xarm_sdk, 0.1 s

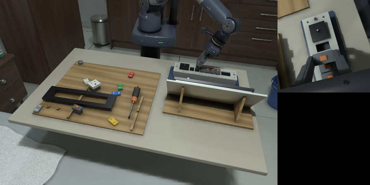R 476 302 101, -5 -44 -89, -99 11 0, 43. Base. Camera 1483 125 715, -76 -10 -64, -14 99 0
arm.set_servo_cartesian([476.0, 301.8, 101.4, -179.9, -26.5, -96.4])
arm.set_gripper_position(330)
base.move(0.0, 0.0, 0.0)

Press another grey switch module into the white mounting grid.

arm.set_servo_cartesian([475.5, 300.8, 97.6, -179.8, -25.9, -96.4])
arm.set_gripper_position(256)
base.move(0.0, -0.1, 0.0)
